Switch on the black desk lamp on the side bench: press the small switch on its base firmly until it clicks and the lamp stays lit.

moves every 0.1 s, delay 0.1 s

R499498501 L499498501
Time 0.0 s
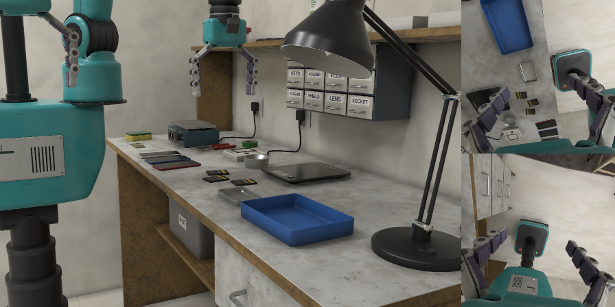C511 R421510423500600501409500458116e352404491 L494518505500600500410500456116e421397547

R499501501 L498501500
R498507501e501509499 L498507500e502509499
R498516500e501518499 L498515500e501518499
R498524500e501526498 L499523501e502525499
R499530500e503528497 L499529501e505528497
R499529501e503528497 L499529501e505527497
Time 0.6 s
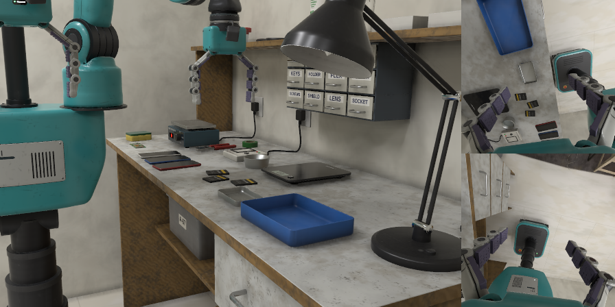C511 R421515423500600501409500458116e353408491 L494523505499600500410500456116e421402547

R499527501e502527498 L499527500e504527498
R498523501e501526499 L498523500e501526499
R498523500e501526499 L498524500e501526499
R498523500e501526499 L498523501e501526499
R499523500e501526499 L499523501e501526499
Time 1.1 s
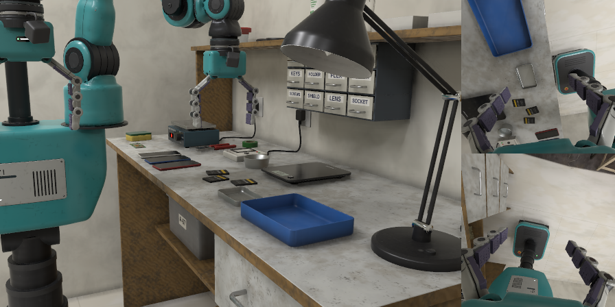C511 R421528423500600501409500458116e353422491 L493537505499600500410500456116e422416546

R499519501e499525501 L499518501e497525502
Re499518501 L499510500e496518502
R498503501
hold
hold
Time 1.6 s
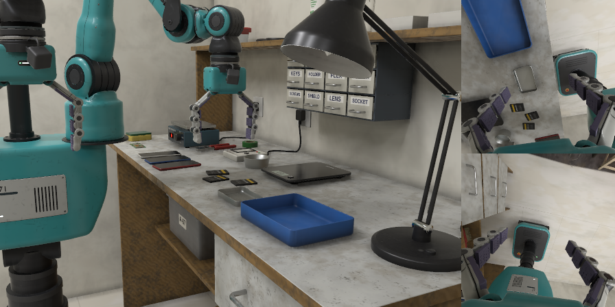C511 R421535423500600501409500458116e352429492 L494543505499600500410500456116e421422547

hold
hold
L500499499500500499460
L503500497499499499460
L508501493498498498460
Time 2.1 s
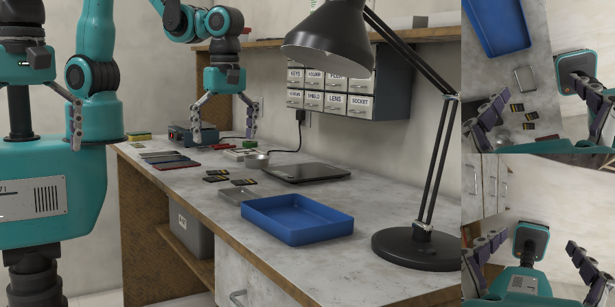C511 R421535423500600501409500458116e352429491 L494543504500600500410500456116e421422547

L513502489497497498500
L518504484496497497460
L523505480495496496460
L528506476494495495460
L533507473493494494460
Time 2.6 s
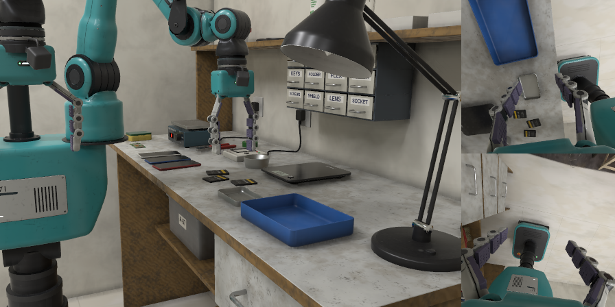C511 R421535423500600501409500458116e352429491 L500545499503600496412501452065e426423544

L537508469493493493460
L539509466492493492500
L543510463491492492500
L545511461490491491500
L548512459490491491500
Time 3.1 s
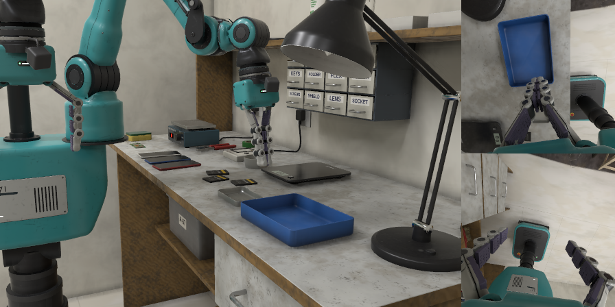C511 R421535423500600501409500458116e352429491 L518550483514598485418503442000e440430535

L549512457490491491500
L550512456490491491500
L550512456490491491500
L550512457490491490500
L549511459490491491500
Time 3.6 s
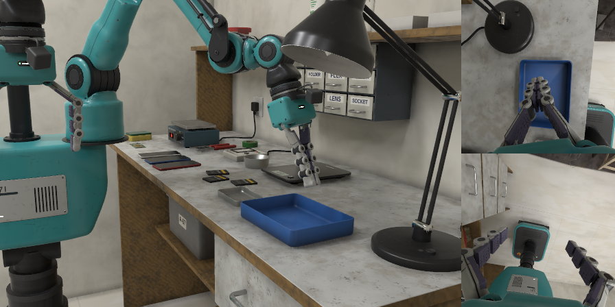C511 R421535423500600501409500458116e352429491 L538556466527593475427504432000e451438527

L546510460490491491500
L544510462490492491500
L540509464491492492500
L537508468492493492500
L533507471493494493500
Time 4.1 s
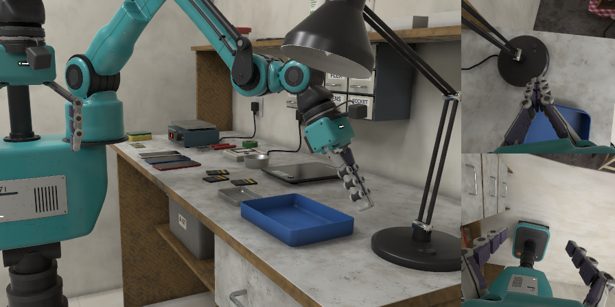C511 R421535423500600501409500458116e352428492 L560562447543584467437501422000e463453516

L529506475494495494500
L523504479495495495500
L518503484496496496500
L512501489497497497500
L508500493
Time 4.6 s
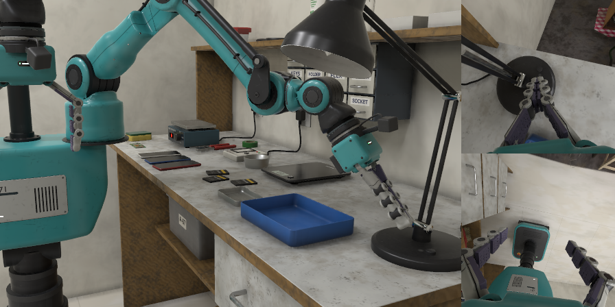C511 R421535423500600501409500458116e352428492 L570566437550579464443499418000e467461511

hold
L501498499499500499500
hold
hold
hold
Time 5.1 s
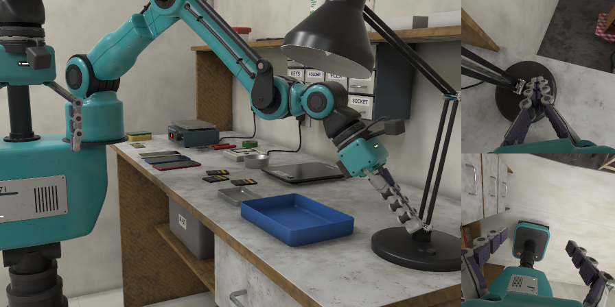C511 R421535423500600501409500458116e352428492 L573566435552577463444499417000e468463510

hold
hold
L498497501
L497496501
hold
L498496500
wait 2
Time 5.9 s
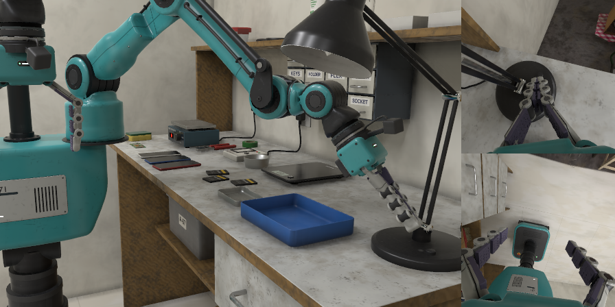C511 R421535423500600501409500458116e352428492 L572566435552577463444499417000e468463511

hold
L502499498
L505500495
L509502491
L511503489
L511505489
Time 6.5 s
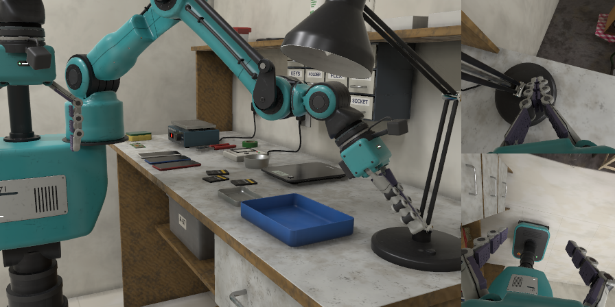C511 R421535423500600501409500458116e352428492 L575566433552577463444499417000e469466509

L510506491
L507505493
L504504496
hold
hold
